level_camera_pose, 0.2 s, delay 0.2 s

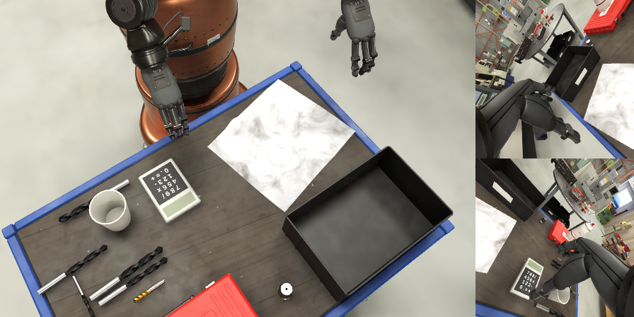R -126 693 443, 0 100 0, 38 0 -92, 81, tips 13 -10 103, 18 89 104, 3 90 105, -11 90 102. L 217 655 559, 0 100 0, -38 0 92, 81, tips 13 10 103, 18 -89 104, 3 -89 105, -11 -90 102. Camera 930, 0 90 44, 100 0 0
R468673361500600500538500408081t500500500i500500500m500500500r500500500 L554664390500600500462500592081t500500500i500500500m500500500r500500500

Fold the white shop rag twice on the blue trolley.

R474677361500600500544500410077t500505501i500493501m500495500r500495500 L553669391500600500456500590077t500496501i500507501m500505500r500505500
